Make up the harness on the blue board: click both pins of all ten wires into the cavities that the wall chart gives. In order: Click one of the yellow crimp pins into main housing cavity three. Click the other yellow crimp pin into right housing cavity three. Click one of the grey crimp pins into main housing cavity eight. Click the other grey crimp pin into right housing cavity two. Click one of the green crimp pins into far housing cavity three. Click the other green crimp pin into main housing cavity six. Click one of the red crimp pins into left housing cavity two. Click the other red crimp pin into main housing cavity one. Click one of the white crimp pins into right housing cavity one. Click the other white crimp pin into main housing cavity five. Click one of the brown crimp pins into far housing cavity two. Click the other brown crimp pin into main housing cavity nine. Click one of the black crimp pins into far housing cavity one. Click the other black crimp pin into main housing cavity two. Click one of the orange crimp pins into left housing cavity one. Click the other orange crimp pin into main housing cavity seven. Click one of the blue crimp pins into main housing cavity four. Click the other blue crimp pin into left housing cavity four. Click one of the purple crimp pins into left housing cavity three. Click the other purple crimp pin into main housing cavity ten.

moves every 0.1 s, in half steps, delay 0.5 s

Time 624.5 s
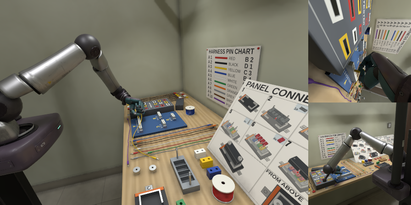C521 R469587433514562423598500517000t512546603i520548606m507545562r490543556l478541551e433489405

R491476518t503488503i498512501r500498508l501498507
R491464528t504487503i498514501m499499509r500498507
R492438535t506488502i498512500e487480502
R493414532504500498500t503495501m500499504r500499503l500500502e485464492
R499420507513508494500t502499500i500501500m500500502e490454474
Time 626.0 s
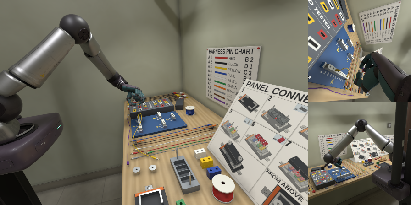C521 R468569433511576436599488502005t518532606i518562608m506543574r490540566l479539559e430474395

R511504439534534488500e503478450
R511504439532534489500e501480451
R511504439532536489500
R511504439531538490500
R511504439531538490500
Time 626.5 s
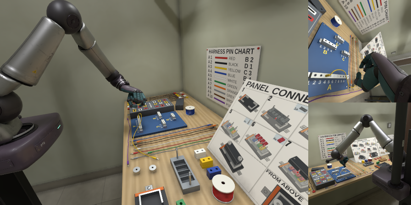C521 R471569421508590456595480477005t518532606i518562608m506543574r490540566l479539559e430466384

R511504439529540491500
R511504439527540492500
R512504441525542492500
R512504441525542492500e499490461
R512504441523544493500e500492462
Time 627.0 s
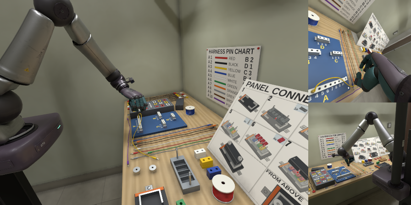C521 R474570409507597479583482446005t518532606i518562608m506543574r490540566l479539559e429461374

R511504439522544494500e501494464
R509504440520546495500e501496469
R509504440517546494500e502496471
R510504442515546495500
R510504442514548496500
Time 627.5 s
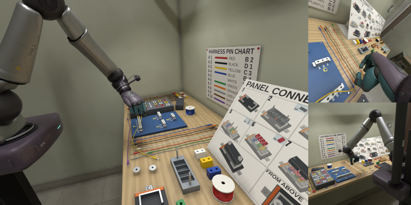C521 R477572398509599496562491422005t518532606i518562608m506543574r490540566l479539559e428458366

R511508444512548497500
R511512444509548496500
R510520447507548497500
R509524449505550497500
R509530454504550498500e532528487
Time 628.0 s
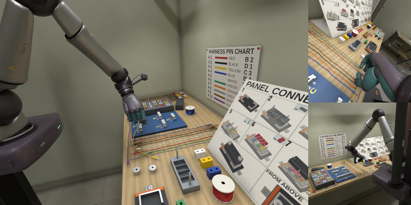C521 R479573386514599505533500406005t518532606i518562608m506543574r490540566l479539559e428457359

R509534458501550497500e536534492
R508540461499550498500e540538496
R505542464496550497500e537538513
R504546467495548498500e528534549
R505546469491548500500e518532580
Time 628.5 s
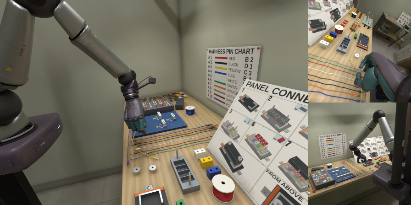C521 R482576375518598506498506400005t518532606i518562608m506543574r490540566l479539559e431459356

R507550468491544500500e516536594
R508550470490540498500e517544587
R507538477493526499500e513536560
R502520486
hold
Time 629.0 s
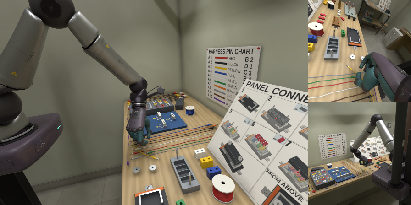C521 R484584368520598498467505406005t518532606i518562608m506543574r490540566l479539559e438466358

hold
hold
R507516492e508514512
R516530486e513526523
R516538486500498500500e516532528
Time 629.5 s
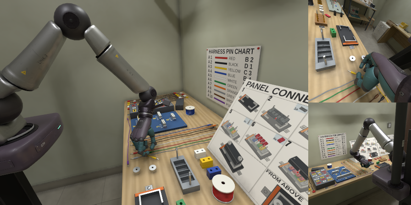C521 R485593363518598488445500417005t518532606i518562608m506543574r490540566l479539559e441473373

R509536491e511530528
R503530496e508524525
R499522498e504520522
R499518498e501516521
R499512498e500512520
R499510498
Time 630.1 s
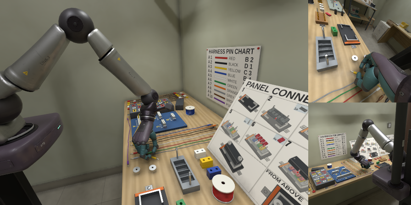C521 R487597361518598488445500417005t518532606i518562608m506543574r490540566l479539559e442476376

Rt500504501i501496501
R499510498500500500500
Ri500496501e500510513
Ri500496501
Ri500496501
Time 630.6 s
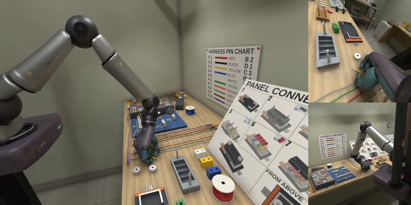C521 R487601361518598488445500416005t518532606i518562607m506543574r490540566l479539559e443479380

Rt499502501i500496501
Rt499497501i500496501
Ri500498501
Rt500505498i501495498m500500499r500500499l500500499
Rt501513494i502490494m500500497r500500497l500500497
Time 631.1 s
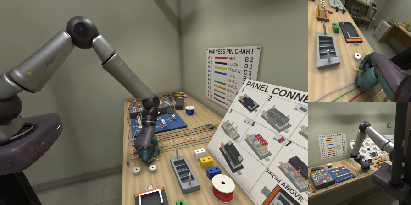C521 R488601361519597487445500416000t518536606i519558607m506543574r490540566l479539559e442479382

Rt502518490i503486490l501500497
Rt502516491m500500497r500500497
Rt502516491i503485491m500500497r500500497l501501498e500508513
Rt502516492m500500497l501501498
Ri503486491m500500497r500500497l500500498e497510521
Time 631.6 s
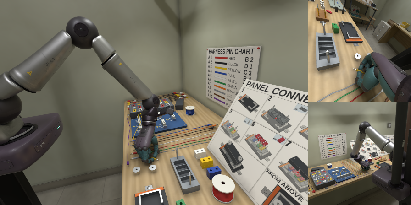C521 R487601361519597487445500416000t518535605i519554607m506543574r490540566l479539559e442480382

Rm500500497r500500497l500500498
hold
Rm500500497r499501498l500501498
hold
hold
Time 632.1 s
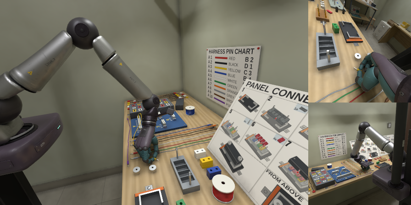C521 R488602361519597487445499416000t518538604i519553606m506544569r491540561l479540555e442480384

R497502499m500501498r500501499l500501499e497502508
R497494499e493498512
R497486499e487492515
R497476499m500501499r500501499e485488511
R497468499t501511494i503488492l500500499
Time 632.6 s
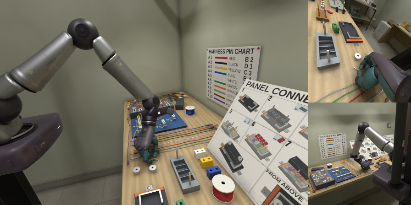C521 R488601361519597487445499416000t518538605i519554606m506544565r490541558l479541552e441480385

R497466499t501506497i502492495m500501499r500501498l500501499
R497474499t500505497i501493496r500501499
Ri501493496
R499494498
hold
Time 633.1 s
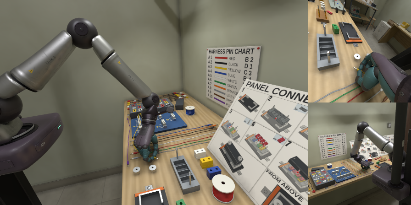C521 R488599361519597488445500416000t518539605i519554607m506545563r490542557l478542551e439479387

hold
hold
R500476500498488501500
R502456504495476504500
R503442505493464508500
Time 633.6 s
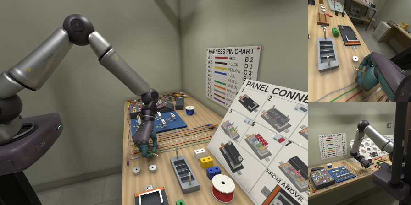C521 R487595361518597488445500416000t518538605i519554607m506546562r490543556l478543550e437476387

R500444504492458511500
R502448504490454511500
R502448504488454512500
R503448505486454513500
R503448505487454515500
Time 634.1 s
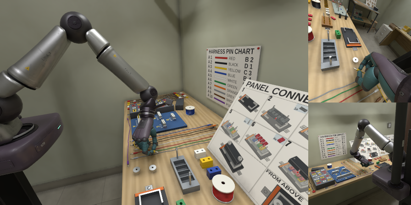C521 R488591362518598488452498412000t518538605i519554607m506546562r490543556l478543550e435474387

R503450507487456515500t501507497i502492495m500499501l500499500
R502450510486456518500t501506497i502493495
R505452515484458518500t501507497i502492495
R508454521484458518500t501506497i500493496
R509462529483458519500t500507496i499492495e484488499
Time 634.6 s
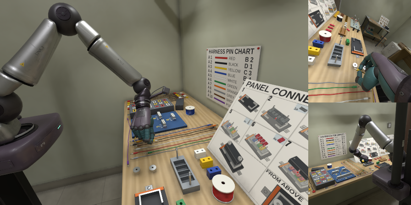C521 R488580363514598485483488402000t518538605i519554607m506546562r490543556l478543550e428467388

R512468534483458519500i498493496
R513478541483458519500t501506497
R514484544483460519500
R514490549482460522500
R517492550482460522500
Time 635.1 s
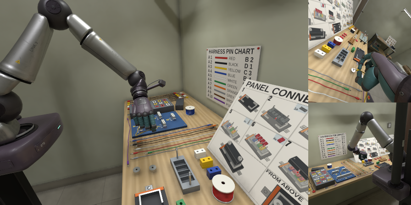C521 R489570366507597478516478404000t518537606i521553607m506545563r490543556l478542550e421461388

R517494550482460522500
R517496550482462522500
R515496550480462523500
R515496550480462523500
R515496550480462523500
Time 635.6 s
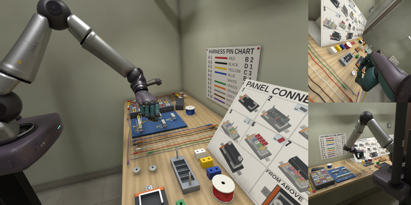C521 R492566374500594467547471417000t518537606i519553608m506545563r490543555l478542550e419461390

R516496552480462523500
R515496550479462521500
R518496551479462521500
R516496552477462522500
R516498552478462524500
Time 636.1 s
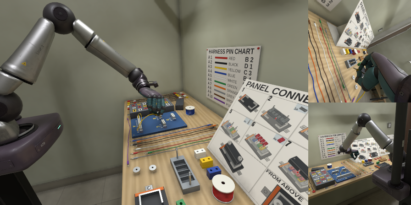C521 R496565385496588453572470438000t518537606i519553608m506545563r490543556l478542550e420464394

R516498552477462522500
R515502550479464521500
R514510549479464521500
R512520545477462522500
R512532539476462520500
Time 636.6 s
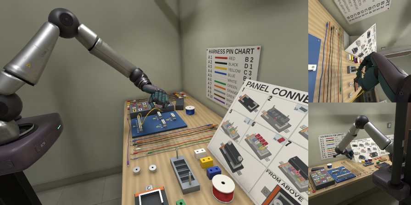C521 R499564395497579439590476465000t518537606i519553608m506545563r490543556l478542550e421467398

R508542531476462520500t501507497i502492495e515530517
R506552522477464517500t501506497i502493495e517532516
R502560513481466516500
R502570508487476510500
R501570506
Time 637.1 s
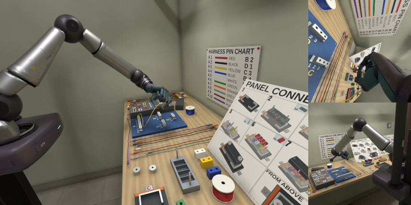C521 R503566406503568427599488493000t518537606i519553608m506545563r490543555l478542550e422472401

R499552503
R498528501500498500500
hold
hold
hold
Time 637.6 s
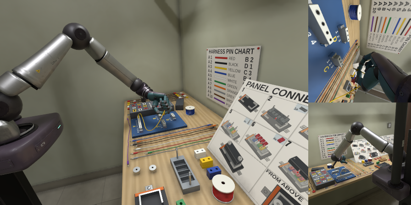C521 R504578410514558419599500517000t518537606i521553607m506545563r490543556l478542550e425478405

hold
R498506496
R500514496
R498518496
R497516499
R496512502
R493506503
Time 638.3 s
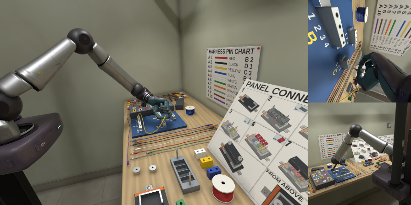C521 R505583410515557419598500518000t518537606i521553607m506545563r490543555l478542550e426483408

R494504505
R493502508
R493500512t502507497
R491500518
R491500518t502508496i500492494
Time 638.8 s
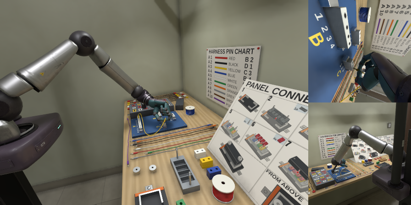C521 R504586410515557419598500518000t518537606i521553607m506545563r490543555l478542550e427485409

R490504516t502509495i500490493
R492506511t502511494i500488492
R492506506t503513492i501487490
Rt503515491i502485490
R494502501t503517489i503484489
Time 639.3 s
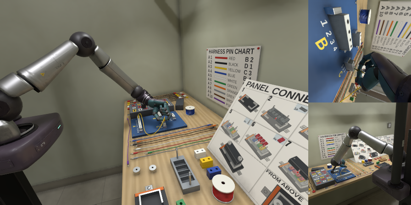C521 R503586412515557419598500518000t518537606i521554608m506545563r490543555l478542550e426486410

R494502496
R494504492
R496504491
R499506489
R501506493
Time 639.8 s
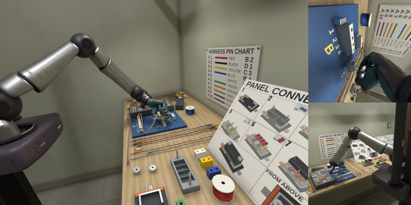C521 R502587415515557419598500518000t518537606i519554607m506545563r490543556l478542550e426487411

R502506495
R500506496
R497506495
R497506495
hold
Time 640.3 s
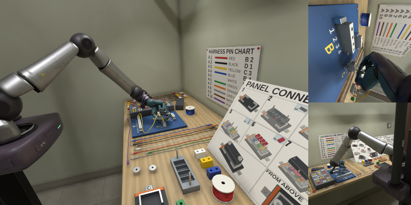C521 R502587415515558420598500518000t519537606i519554607m506545563r490543556l478542550e425487411

hold
R498506492
R499504489
R499506489
R498506487
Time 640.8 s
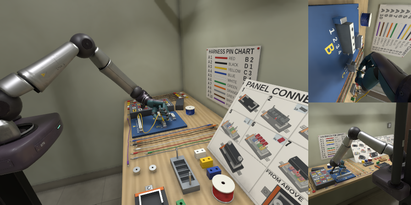C521 R502588415515558420598500518000t519537606i519554607m506545563r490543555l478542550e426487411

R499508489t502518488i503485491
R499508494
R499508494
R499508494
R497508495
R496508497
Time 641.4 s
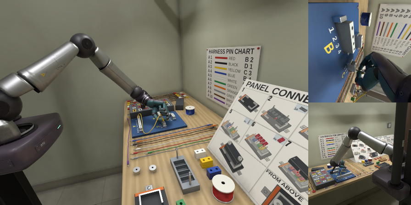C521 R502588414515558420598500518000t519537607i519554607m506545563r490543555l478542550e426487411

hold
hold
R497504499
R497502499
hold
